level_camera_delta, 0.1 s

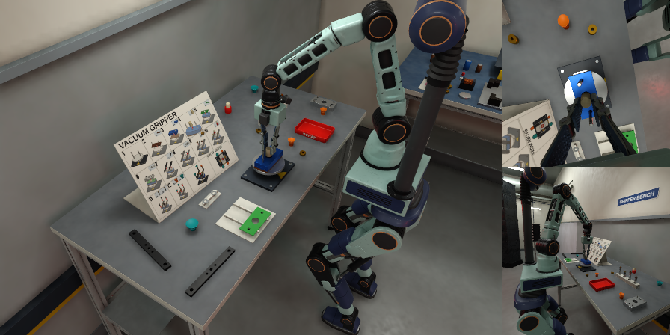R 64 882 1133, 0 100 0, 84 0 -54, 22. Base. Camera 1857, 0 65 76, 100 0 0

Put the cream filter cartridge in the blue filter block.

R500505500500500500478
